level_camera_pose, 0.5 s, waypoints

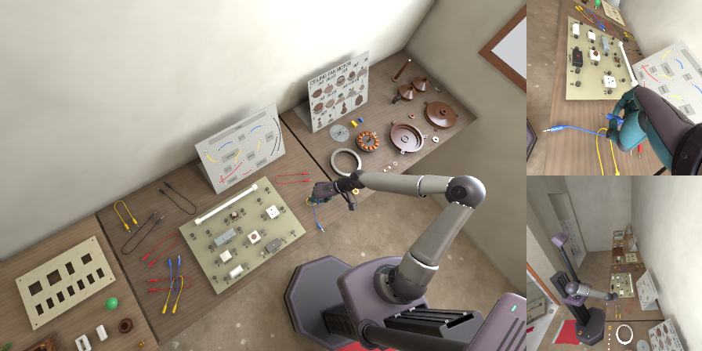R 353 1191 404, 0 100 -6, -100 0 0, 1, tips 18 35 107, 19 56 108, 7 45 63, -11 43 56, -22 42 51. Base. Camera 1323, 8 91 40, 100 -9 0
R588798351500600494400500500001t500500500i500500500m500500500r500500500l500500500 B500500500

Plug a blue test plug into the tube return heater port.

R581784356495596526402500482000t501507497i501494497m500500501
